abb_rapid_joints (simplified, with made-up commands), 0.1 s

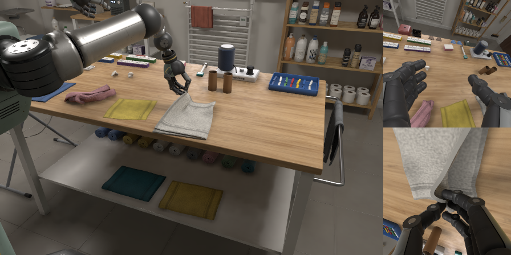R joints 101 22 -120 57 -75 3 25, 714 -324 933, 18 -27 -95, -15 94 -30, 2, tips 0 -11 146, 23 0 145, 0 8 149, -23 -4 145. L joints 137 25 -124 97 -42 -8 -105, 737 77 1246, 81 -20 -55, -10 -97 20, 76, tips 0 48 145, 23 -46 147, 0 -46 147, -23 -46 147. Torso joints 721. Camera -398 -818 1466, 80 32 -51, 37 -93 -1
T_ROB_R: MoveAbsJ [101.5,22.3,-119.6,57.0,-74.9,3.4,24.6], v10, fine, tool0;
T_ROB_R: g_MoveTo 1.9;
T_ROB_R: Set_thumb [0.0,-11.1,145.8];
T_ROB_R: Set_index [23.0,0.2,145.4];
T_ROB_R: Set_middle [0.0,8.5,148.7];
T_ROB_R: Set_ring [-23.0,-4.3,145.0];
T_ROB_L: MoveAbsJ [137.3,24.5,-124.2,96.9,-42.2,-8.5,-104.9], v10, fine, tool0;
T_ROB_L: g_MoveTo 75.7;
T_ROB_L: Set_thumb [0.0,47.8,145.1];
T_ROB_L: Set_index [23.0,-45.7,146.6];
T_ROB_L: Set_middle [0.0,-45.6,146.8];
T_ROB_L: Set_ring [-23.0,-45.7,146.8];
Set_torso [720.6];

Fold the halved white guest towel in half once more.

T_ROB_R: MoveAbsJ [103.1,23.8,-119.9,58.7,-76.5,2.3,24.7], v150, fine, tool0;
T_ROB_R: g_MoveTo 0.0;
T_ROB_R: Set_thumb [0.0,-0.1,141.6];
T_ROB_R: Set_index [23.0,-0.7,145.2];
T_ROB_R: Set_middle [0.0,-2.7,144.8];
T_ROB_R: Set_ring [-23.0,-3.7,145.3];
T_ROB_L: MoveAbsJ [137.3,24.5,-124.2,96.9,-42.2,-8.4,-104.9], v10, fine, tool0;
T_ROB_L: g_MoveTo 75.5;
T_ROB_L: Set_thumb [0.0,47.5,145.1];
T_ROB_L: Set_index [23.0,-45.2,146.6];
T_ROB_L: Set_middle [0.0,-45.4,146.8];
T_ROB_L: Set_ring [-23.0,-45.4,146.8];
